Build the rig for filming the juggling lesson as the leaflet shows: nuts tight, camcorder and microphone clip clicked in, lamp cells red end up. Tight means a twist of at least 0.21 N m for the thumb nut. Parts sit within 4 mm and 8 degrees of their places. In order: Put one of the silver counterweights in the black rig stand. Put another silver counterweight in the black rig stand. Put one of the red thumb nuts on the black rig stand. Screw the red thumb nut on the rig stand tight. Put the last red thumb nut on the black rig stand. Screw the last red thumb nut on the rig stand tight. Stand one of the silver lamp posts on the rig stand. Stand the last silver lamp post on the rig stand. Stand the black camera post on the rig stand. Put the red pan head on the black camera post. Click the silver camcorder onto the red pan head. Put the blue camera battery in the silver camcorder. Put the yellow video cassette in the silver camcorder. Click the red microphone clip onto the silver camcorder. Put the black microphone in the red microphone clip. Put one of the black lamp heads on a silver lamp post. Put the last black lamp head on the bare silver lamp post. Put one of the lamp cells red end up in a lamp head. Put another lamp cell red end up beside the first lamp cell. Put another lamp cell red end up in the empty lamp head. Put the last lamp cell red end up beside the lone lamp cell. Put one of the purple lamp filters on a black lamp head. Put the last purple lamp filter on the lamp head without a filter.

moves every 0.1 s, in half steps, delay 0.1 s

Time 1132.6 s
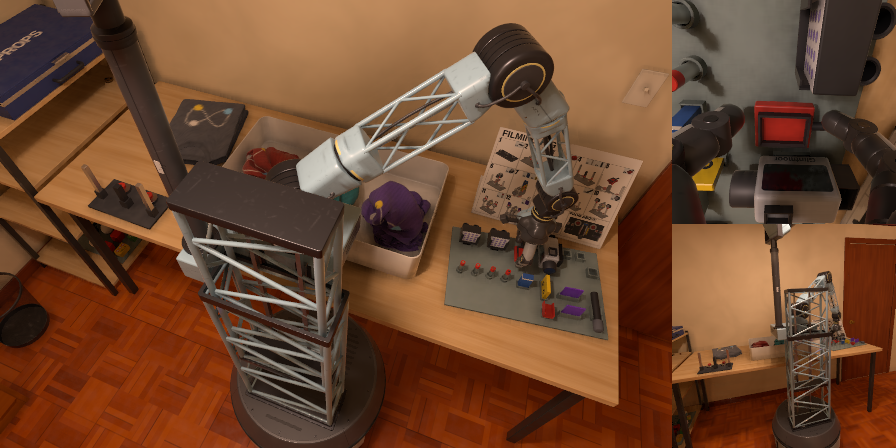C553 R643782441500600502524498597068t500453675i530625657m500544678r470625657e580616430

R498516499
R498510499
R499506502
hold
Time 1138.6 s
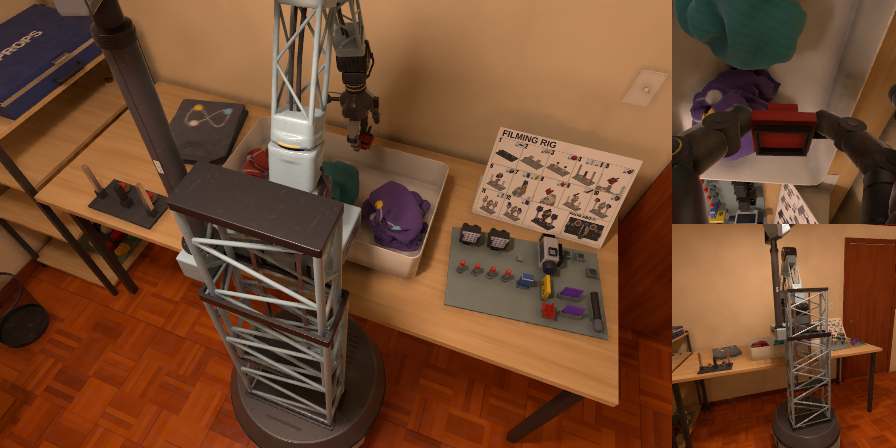C553 R516730515511599499530498595049t500462675i530595676m500534677r470594676e488568451

R361506549499502497500
R353502543501502498500
R347498533501502498500
R337494526499502497500
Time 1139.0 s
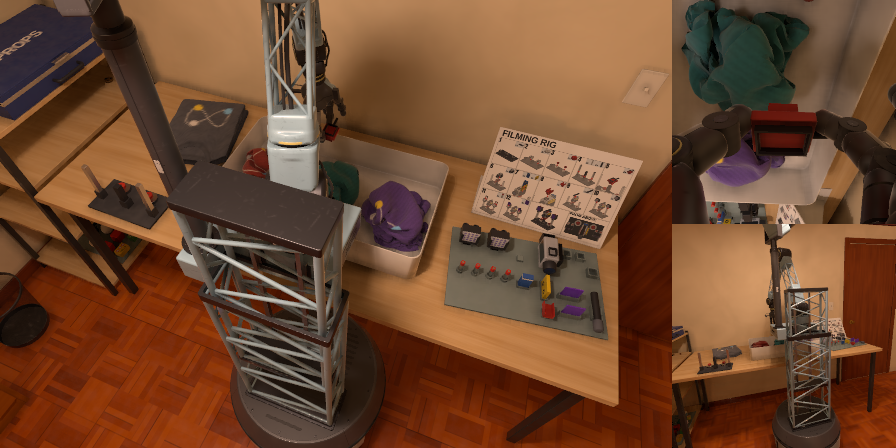C553 R488731525514599498531497595049t500462675i530595676m500534677r470594676e478570457

R332496522499502497500
R324498511499502497500
R319502498499502497500
R315506484499502497500
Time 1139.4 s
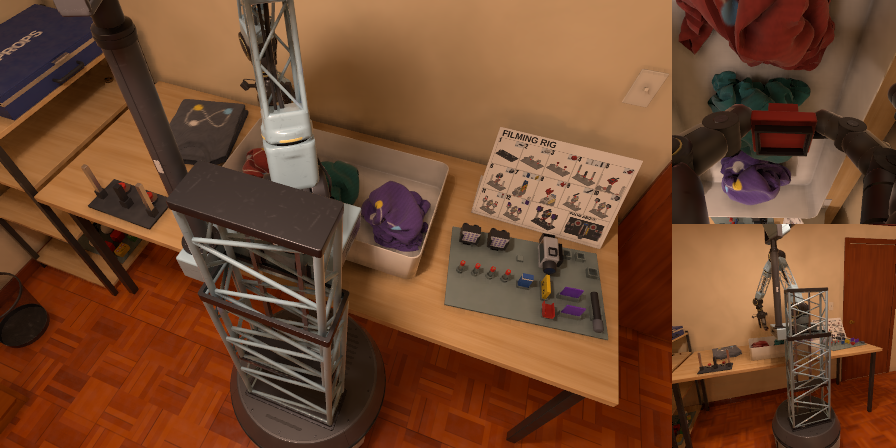C553 R453730529517599497533497594049t500462675i530595676m500534677r470594676e464573461

R311510474497502496500
R309508464
R312506457498502499500
R314502449499504497500e415534510
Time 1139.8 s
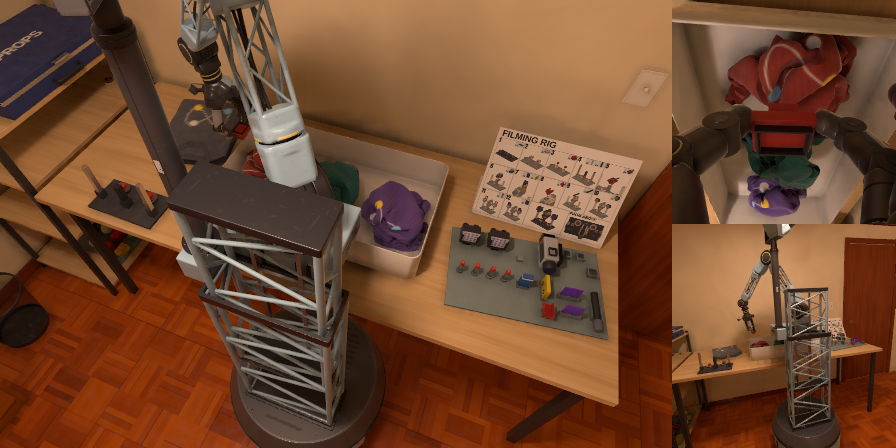C553 R414731525520598496535497594049t500462675i530595676m500534677r470594676e447578465

R308502442497504496500
R308502437497502496500
R315500433499502497500
R323500435
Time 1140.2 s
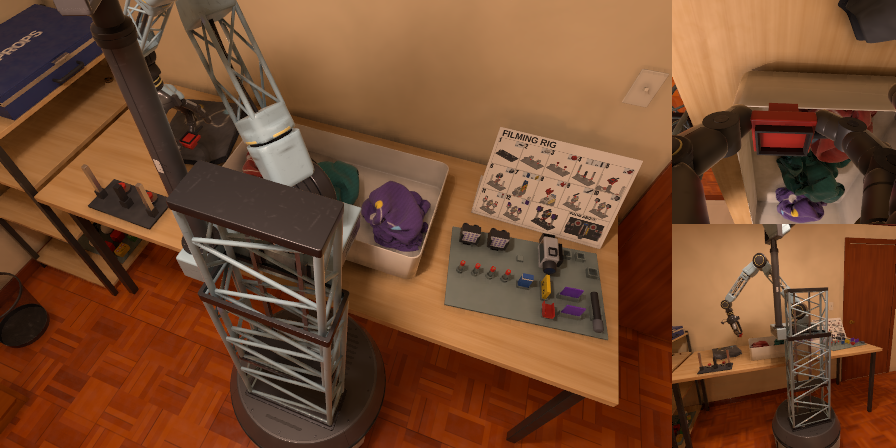C553 R375732514523597494537497593049t500462675i530595676m500534677r470594676e427586467

R327506440498502499500
R338514445
R354518452
R386534461
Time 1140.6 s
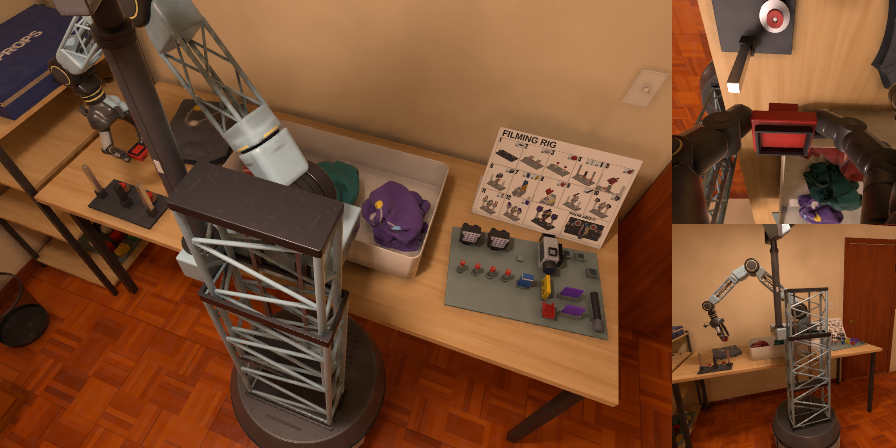C553 R339733501525597493538497592049t500462675i530595676m500534677r470594676e407599465

R419560475
R452578488
R479574499
R495558502
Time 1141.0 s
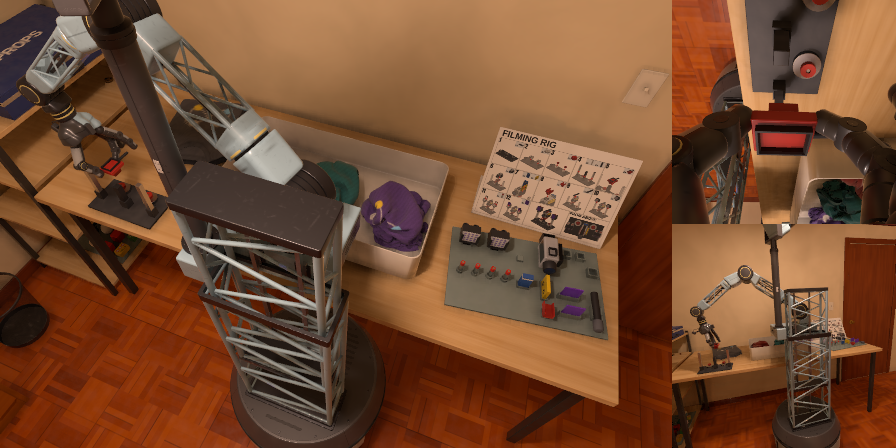C553 R320744495525597492538497592049t500462675i530595676m500534677r470594676e393613465

R501540503
R502524501
hold
R502500501
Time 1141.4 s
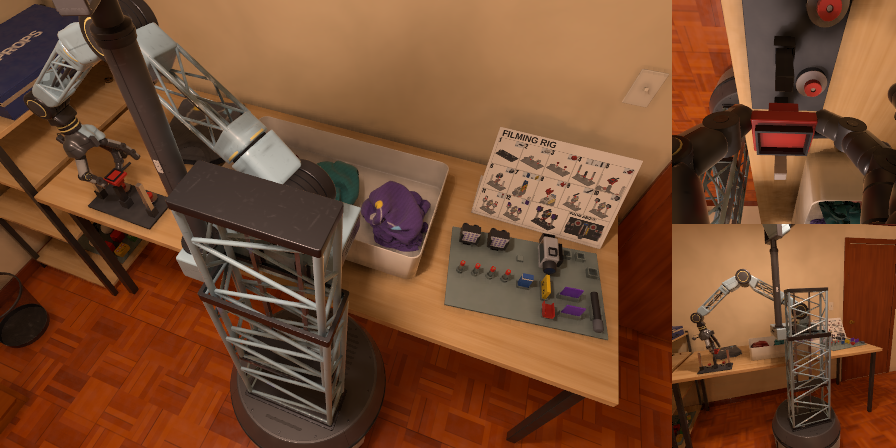C553 R319754495524597492538498592049t500462675i530595676m500534677r470594676e389618467

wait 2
R500498500
R500498500t500522494m500467489
R496502503t500524493m500464487
R493504505501500498500t500525493m500463487
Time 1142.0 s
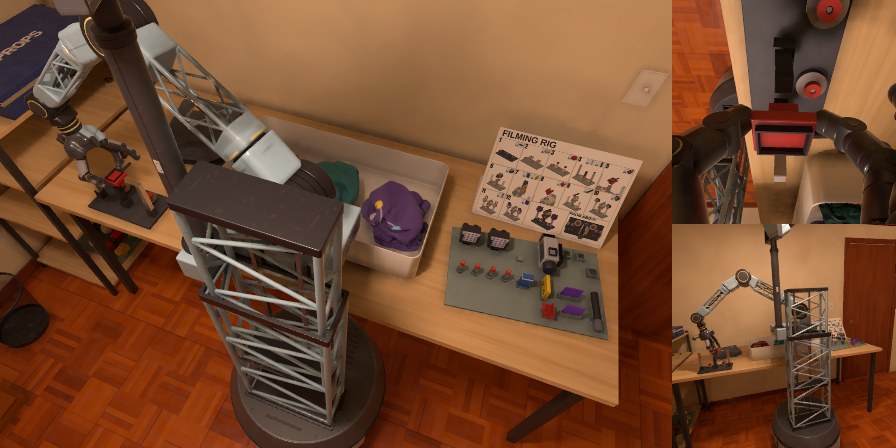C553 R319754495524597493538498592049t500462675i530595676m500534677r470594676e389618467

R488506507500500496500
R483510507498500495500
R480514508498500495500t500525492
R483516507
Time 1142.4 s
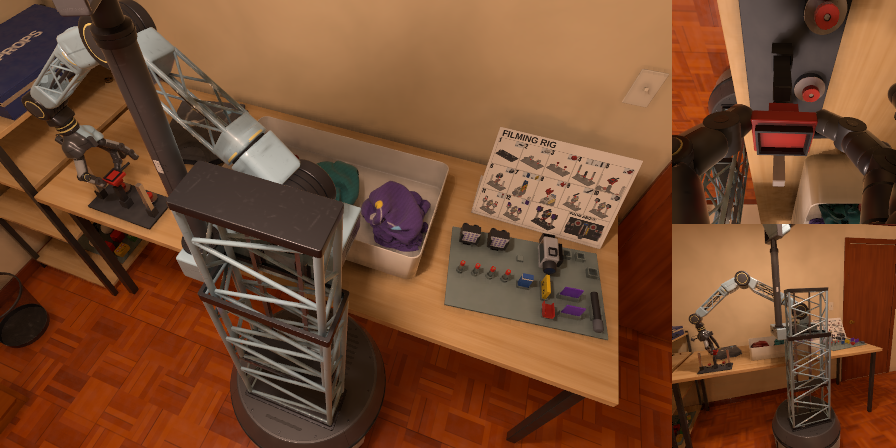C553 R317755496526596492538497592048t500463675i530595676m500534677r470594676e387622467

R492516503499498497500
R497510501
R500506500
R500500500500500500500
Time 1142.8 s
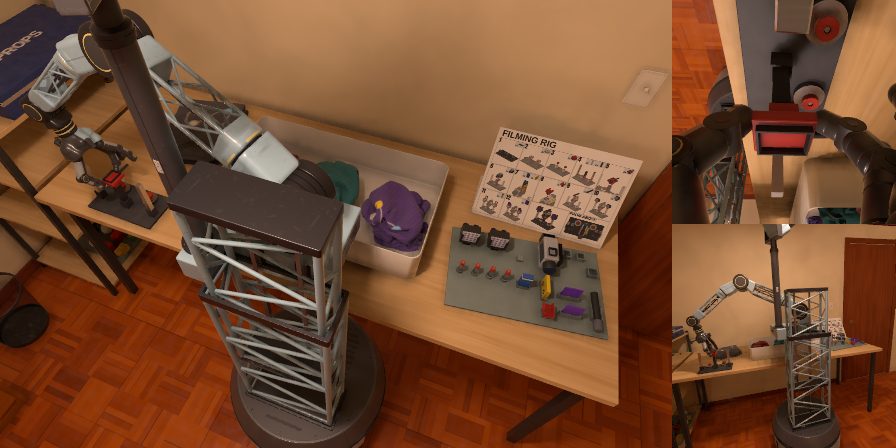C553 R315758497528596492537497593048t500463675i530595676m500534678r470594676e384627468

hold
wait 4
R503498499
hold
hold
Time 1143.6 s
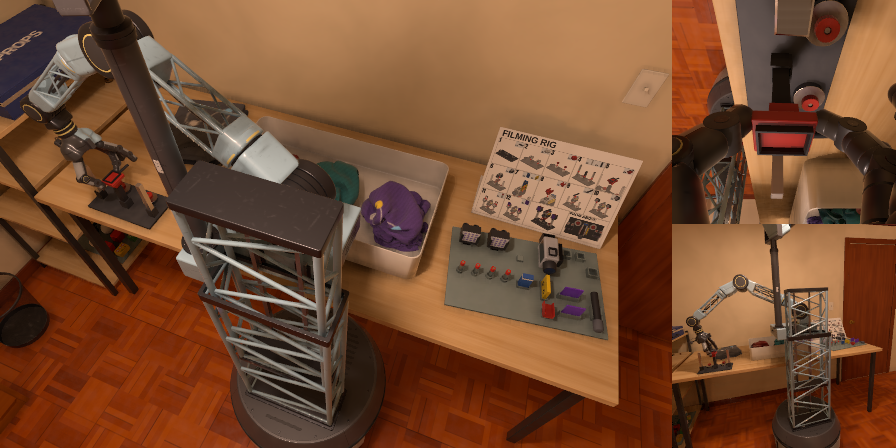C553 R315758497528596492537497593048t500463675i530595676m500534678r470594676e384627468

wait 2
R499500497
R498500495
R498502495
R501502498
